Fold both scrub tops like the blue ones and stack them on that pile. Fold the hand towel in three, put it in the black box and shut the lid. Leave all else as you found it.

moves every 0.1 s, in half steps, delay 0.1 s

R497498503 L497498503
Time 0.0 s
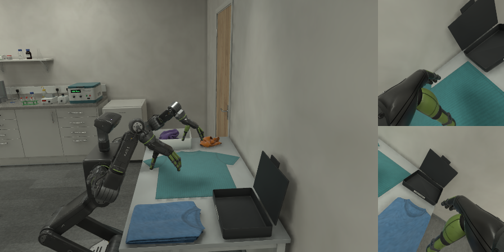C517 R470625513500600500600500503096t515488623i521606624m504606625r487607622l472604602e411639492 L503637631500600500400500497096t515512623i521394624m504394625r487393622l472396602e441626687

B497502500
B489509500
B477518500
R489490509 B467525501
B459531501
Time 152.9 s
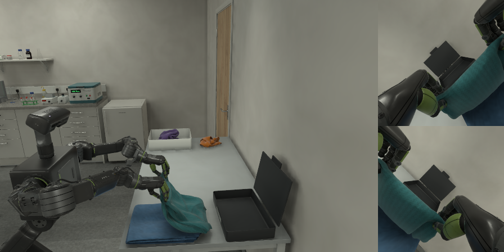C517 R468657503543590503587457525001t522534623i522552626m503548626r487547622l473549609e398607425 L466657552543590503410542511004t512472624i521453624m502453625r487453622l473451610e405643626

hold
hold
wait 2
R496498499 L497500500
R490506499501500501500 L489504500
R480514498 L476512499500498503500
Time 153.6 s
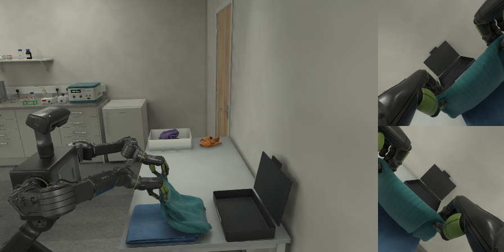C517 R468657503543590503587458525001t522534623i522552626m503548626r487547622l473549609e398607425 L465657552542590503410542511004t512472624i521453624m502453625r487453622l473451610e405643626

R467524497500500503500e497506494 L465522497
R459532497499498504500 L457530496499500504500
R456534497500500506500 L456534497500500506500
R456534497 L456534497500500506500
R457536496499500504500 L455536498
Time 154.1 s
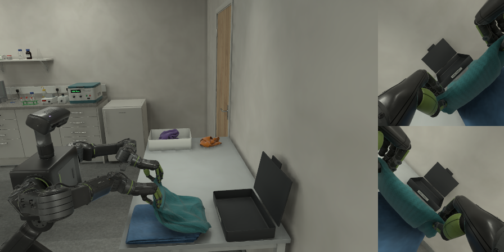C517 R459664502540592503588461525001t522534623i522552626m503547626r487547622l473549609e397609423 L456664551540592503409539510004t512472624i521453624m502453625r487453622l473451610e404646627

R459536497500498506500 L456536500500500506500
R459536497500498506500e501514496 L458538498500500506500e496516504
R459538497500500506500e504512498 L459540500500498506500e497516503
R460540498500500506500 L459540500500498506500
R460540498499500507500 L460542498500500508500
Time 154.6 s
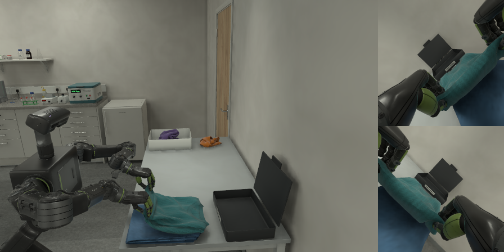C517 R449675501536593503590465526001t522534623i522552626m503547626r487547622l473549609e397614421 L445675550536593503407536510004t512472624i521453624m502453625r487453622l473451610e402651628

R462542497499500507500 L462542497
R462542497499500507500 L462542497499500507500
R465544497499500507500e509522505 L462540497499500507500
R466542498499500507500e509520503 L466540498500500508500
R473534496500500506500e504520501 L474534498
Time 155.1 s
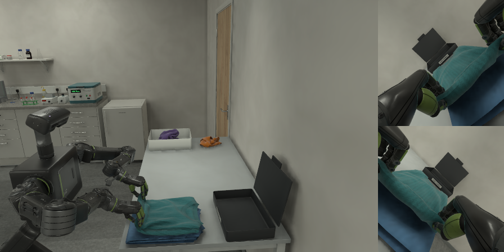C517 R439687500530595503592470526001t522534623i522552626m503547626r487547622l473549609e399620421 L435686550530595502405530510004t512472624i521453624m502453625r487453622l473451610e400659627

R480524498e503514500 L483524498499500504500
R489510497500500503500e500508500 L490512499
R494502500e502502504
L497500500501500501500
hold
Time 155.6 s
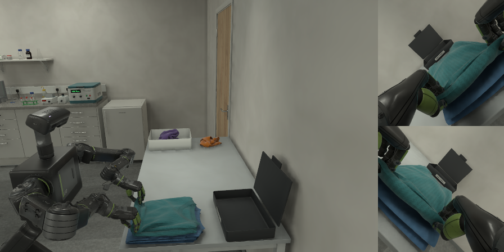C517 R434693500527596503593473526001t522533623i522552626m503547625r487547622l473549609e400623421 L431692549527596502404527510004t512472624i521454624m503453625r487453622l473451610e399662627

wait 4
L499498501
hold
hold
R499500499499500504500t498534484i497476488m502491494r500501500l499501500 L500498503499500504500t507462484i497518491m502509495r500499500l499499500
R497500497497500511500t496518493i499494497m501504499r499512502l498507501 L500498506499500513500t505477493i499502498m501496499r499488502l499493501
R496498499496502521500t493494500i500514500m500518501r499522501l497521502 L496498504498500523500t504500499i500480502m501479501r499478501l497478501
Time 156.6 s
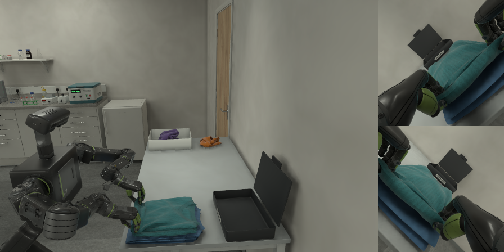C517 R434693500526597502593475526001t522533623i522552626m503547625r487547622l473549609e400623421 L431692549526597502404525510004t512472624i521453624m502453625r487453622l473451610e399662627

R493496499498502528500t493482501i499523500m500527501r500531501l500528500 L493496502498500528500t503512500i500471501m500471501r499474500l499473500
R487494499498500531500t493478501i499522498m501523499r501521499 L489494500498500531500t503517501i499472500m502478500r501482499l500481500e507482504
R482494499498498531500t497482501i499519498m501516499 L483492500497500530500t501517501i499479497m503480498l501490499e506480503
R477492501498500531500t499494500i500507499r501503499l501505499 L479492499497500530500t500506500i500492499m502493499r501494499l502494499
R477488501498500531500i500501500r500501499 L476488499498500531500t499500500i500499500m500498500
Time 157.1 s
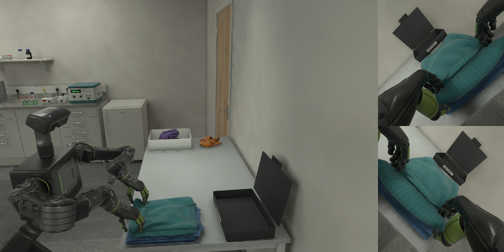C517 R431693499501600500597499526046t515515624i521577625m504575625r487578622l472578610e398617421 L428692550501600500400501510047t516485624i520423626m504423625r487425622l471424610e400658628

R477476501498500528500t500502500 L476476499498500528500
R482460499498500523500e487464502 L477460501498500523500
R489446500499500513500t500501500l500501500e483462500 L487446499499500513500t500499500e515464495
R499438501500500503500e480466498 L499440499500500503500e513444498
R509436503501500496500 L508438500501502496500e513444498
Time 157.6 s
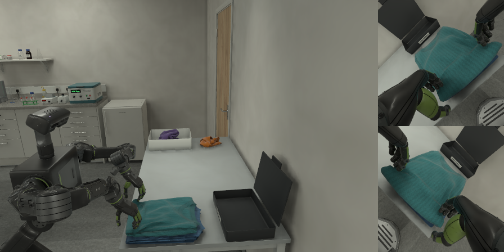C517 R426685499479598499594520526048t515515624i521579625m504579625r487579621l472580609e395608422 L422684550479598498403479510049t515485624i521421626m504421625r487422621l473420609e403652627

R516440504501500490500 L517440502501500490500e508444497
R523444502500500489500 L524444501501500490500e506444503
R528444502501500490500 L528444502501500490500e504454501
R528444502501500490500 L530444503501500490500e504468498
R528444502501500490500 L530446503500500489500e504474496
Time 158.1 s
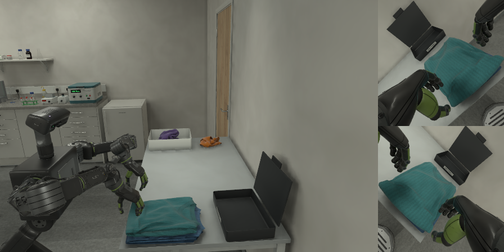C517 R431669500486599499596513526048t515515624i521579625m504579625r487579621l472581609e391602421 L428669550486599499401486510049t515485624i521421626m504421625r487422621l473420609e405638627

R530448501500498492500e496488504 L530448503500498492500e503474494
R531450499500498492500e494490503 L533450506500496492500
R532454495500496494500 L536452515501496493500
R534454493500496494500 L536454520500496494500
R537456491500496494500 L536458526501494496500
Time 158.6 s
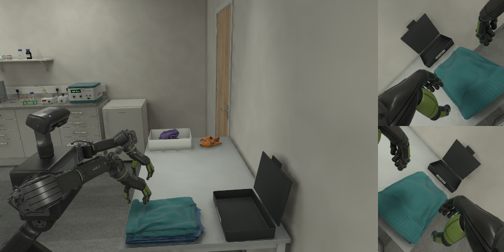C517 R439657500493600500596506527048t515515624i521579625m504579625r487579621l472581609e390598422 L436657551493600499401493508049t515485624i521421626m504421625r487422621l473420609e405631626

R535460489500496494500 L538464530501494496500
R536464488501496496500 L538464533500494494500
R536468488501496496500 L535466536500496494500
R535470486501496496500 L535468536500496494500
R535472486500496494500 L536472537501496496500
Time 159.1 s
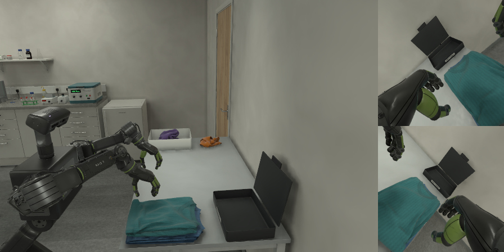C517 R451646496498600500595502531048t515515624i521579625m504579625r487579621l472581609e390598422 L448646560497600499400497503049t515485624i521421626m504421625r487422621l473420609e403627628

R528478488e502496504 L529478530501496496500
R520486491500498497500 L522484521
R510490495 L509490511
R503496497
L497498500
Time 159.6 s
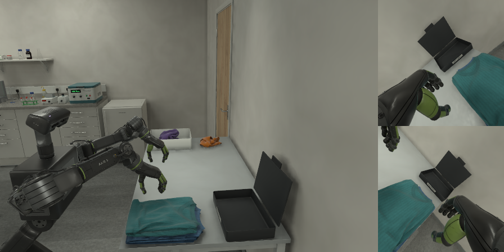C517 R458641494500600500594500534048t515515624i521579625m504579625r487579621l472581609e390598423 L455641567500600500400500501049t515485624i521421626m504421625r487422621l473420609e402626630

hold
hold
B500502500
B500506500
B500511500
B501516500
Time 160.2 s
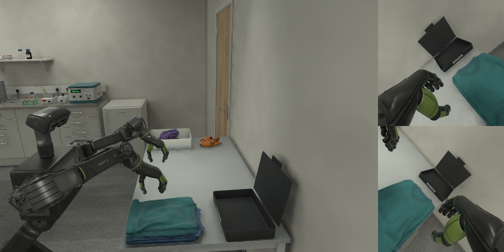C517 R458641494501600500594499533048t515515624i521579625m504579625r487579621l472581609e390598424 L455641567500600500400500501049t515485624i521421626m504421625r487422621l473420609e402626631

B501520501
B501525501
B501529501
B501533500
B501536501
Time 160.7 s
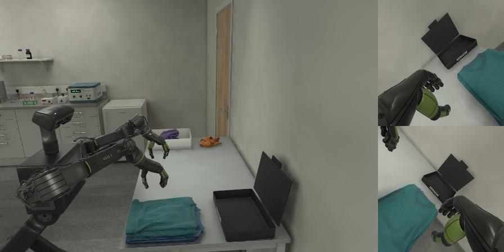C517 R458641506501600500594499534048t515515624i521579625m504579625r487579621l472581609e391598435 L456641579500600500400500500049t515485624i521421626m504421625r487422621l473420609e402626643

B501540501
B502545501
B502548501
B502551501
B501554502
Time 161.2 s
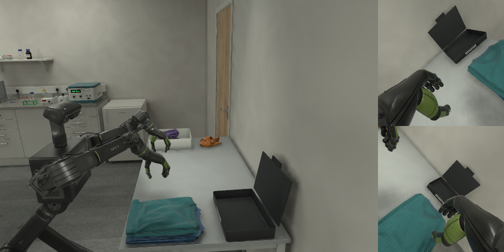C517 R459641529501600500594499534048t515515624i521579625m504579625r487579621l472581609e392598458 L456641602500600500400500500049t515485624i521421626m504421625r487422621l473420609e402626666

B502557502
B502560501
B502562501
B502564502
B502566502
